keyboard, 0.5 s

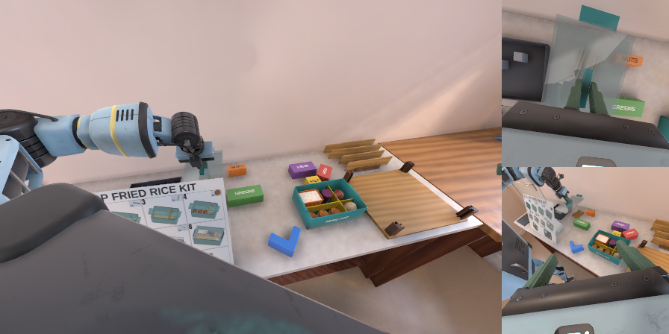R 410 200 160, -69 50 51, 59 -1 81, 110. L -181 422 461, -5 93 36, 99 0 13, 15. Base. Camera 1444, 0 68 73, 100 0 0

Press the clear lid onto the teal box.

L> d135 r6 w9 e26 x15
